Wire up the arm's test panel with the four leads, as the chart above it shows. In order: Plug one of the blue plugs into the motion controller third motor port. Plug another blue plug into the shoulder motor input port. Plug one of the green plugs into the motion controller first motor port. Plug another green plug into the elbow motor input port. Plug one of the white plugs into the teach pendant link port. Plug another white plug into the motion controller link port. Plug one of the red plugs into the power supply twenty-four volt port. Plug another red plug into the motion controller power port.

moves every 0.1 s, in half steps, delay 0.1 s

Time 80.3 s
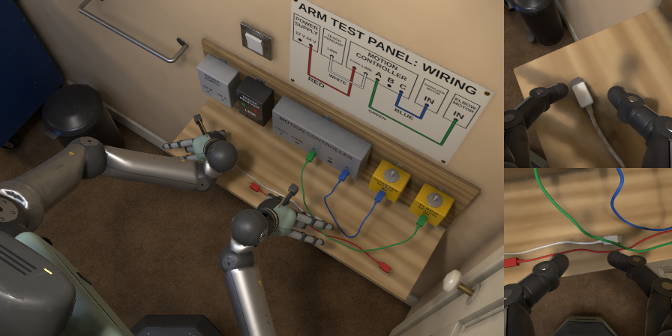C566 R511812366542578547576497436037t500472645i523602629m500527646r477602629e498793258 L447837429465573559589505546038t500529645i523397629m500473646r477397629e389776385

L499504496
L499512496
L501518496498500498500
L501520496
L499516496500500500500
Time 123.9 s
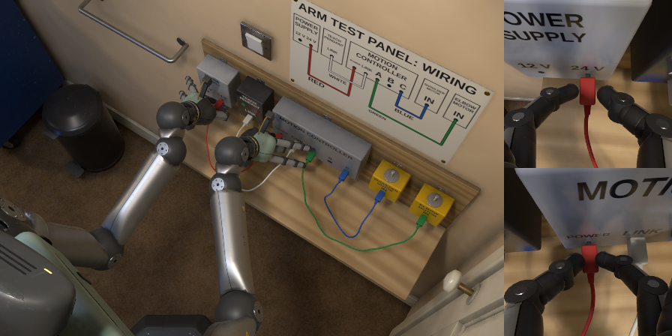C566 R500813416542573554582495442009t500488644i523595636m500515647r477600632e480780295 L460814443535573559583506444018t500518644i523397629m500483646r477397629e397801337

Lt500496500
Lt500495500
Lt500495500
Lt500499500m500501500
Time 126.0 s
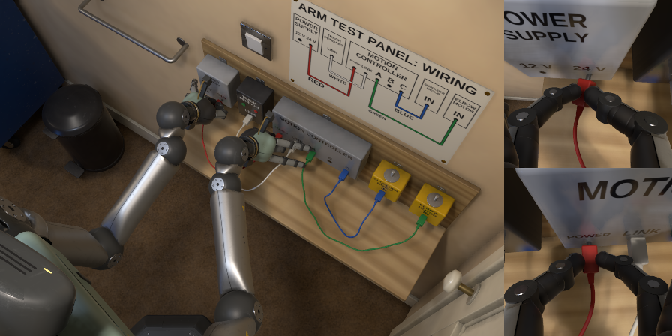C566 R500813416543573554582495442009t500488644i523595635m500515647r477600632e480780295 L460814443534573559583506444001t500505641i523410639m500486646r477410639e397801337

Li500489491r500490492
Li500494495r500494495
hold
hold
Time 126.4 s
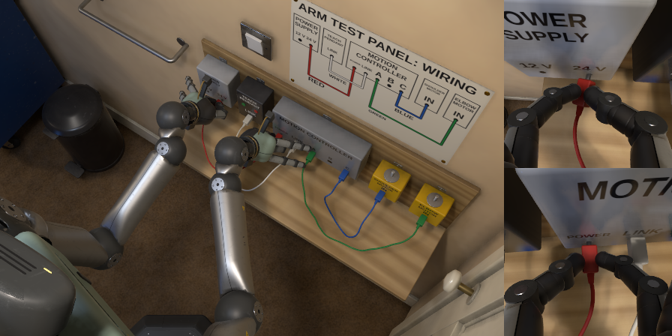C566 R500813416543573554582495442009t500488644i523595635m500515647r477600632e480780295 L460814443534573559583506444001t500505641i523397629m500486646r477397629e397801337

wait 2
R504498501 L508496501500496498500
R507498505502498500500 L513498506500490498500
R509498507 L514498510
R510500511500498500500 L514500512
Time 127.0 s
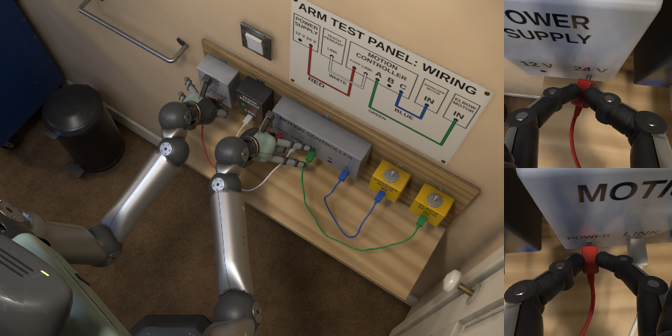C566 R500813416542573554582495443009t500488644i523595635m500515647r477600631e479780296 L460814443532573560585505448001t500504640i523397628m500485647r477397628e397801339

R510502513 L514500512
R512502512 L514502512
hold
R507502507 L509502509502500500500
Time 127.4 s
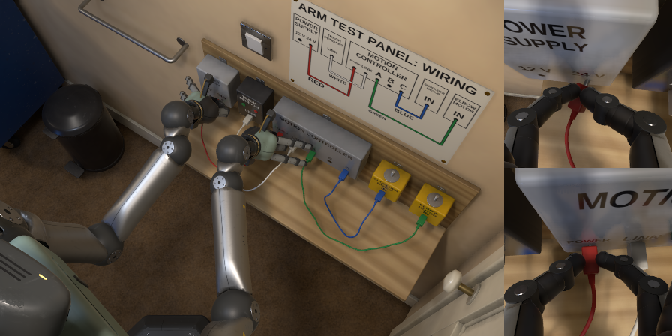C566 R501813417542573554582495443009t500488644i523596635m500515647r477601631e479779297 L461814444532574560586505448000t500501638i523397628m500485647r477397628e398800341

R502500500i500506495r500503497 L505500503
R499500494 L502500498
R497498492 L499498496
Ri500505495r500504496 L499498496
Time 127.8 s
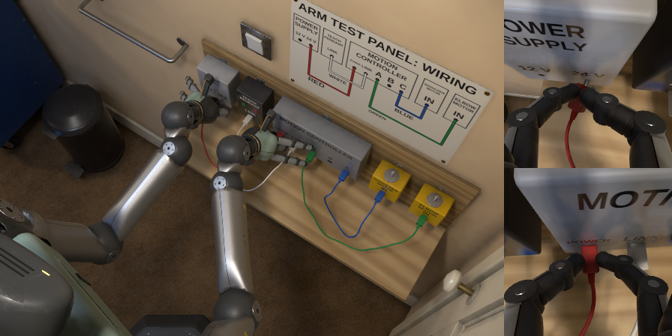C566 R501813417542573554582495443009t500488644i523600632m500515647r477601631e479780296 L461814444531573560586506449000t500501638i523397628m500485647r477397628e397801341

Ri500504496
L501498496
hold
hold
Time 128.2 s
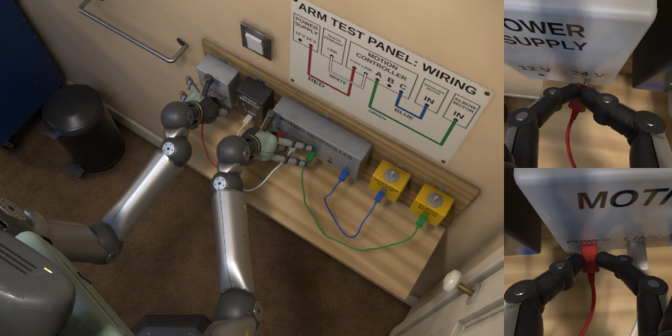C566 R501813417542573554582495443009t500488644i523601630m500515647r477601631e480780296 L461814444532573561586506449000t500502639i523397628m500485647r477397628e396801340

hold
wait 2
L502496500
L504494501
L505494505
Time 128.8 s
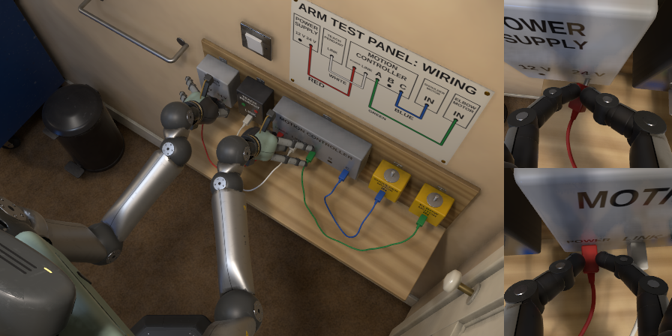C566 R501813417542573554582495443009t500488644i523602630m500515647r477601630e480780296 L461814444532573560586506449000t500502639i523397628m500485647r477397628e396801340

L507496507
L507496509
L510496511
hold
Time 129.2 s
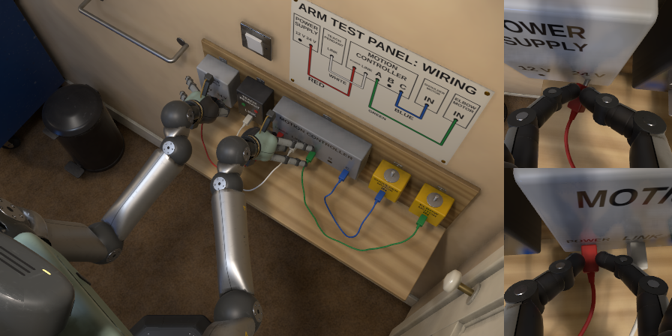C566 R501813417542573554582495443009t500488644i523602630m500515647r477601630e479780296 L461814444531574560586505449000t500501638i523397628m500485647r477397628e397800341

hold
L502498502
L499498496
L497498494
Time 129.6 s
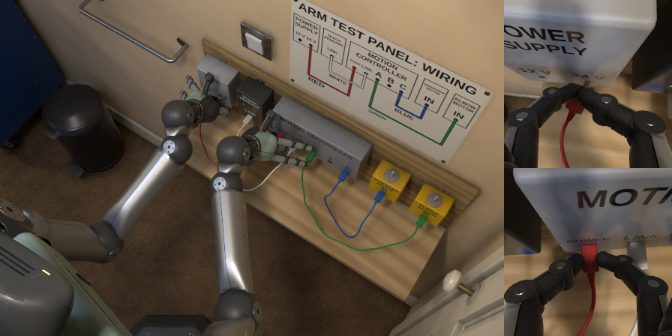C566 R501813417542573554582495443009t500488644i523602630m500515647r477602630e479780296 L461814444531573560586506449000t500500638i523397628m500485647r477397628e397800341

L499498492
L499498494
hold
hold
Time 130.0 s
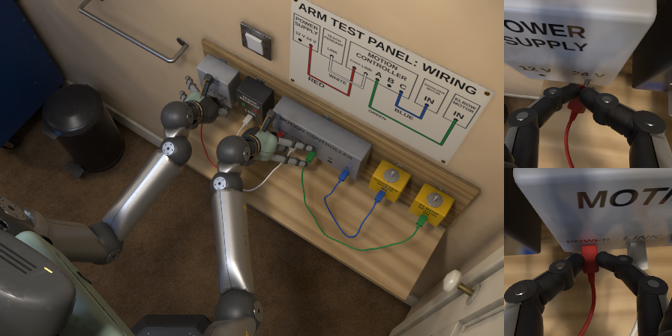C566 R501813417542573554582495443009t500488644i523602630m500515647r477602630e480780296 L461814444532573561586506449000t500501639i523397628m500485647r477397628e396801340

hold
hold
L499496494
hold
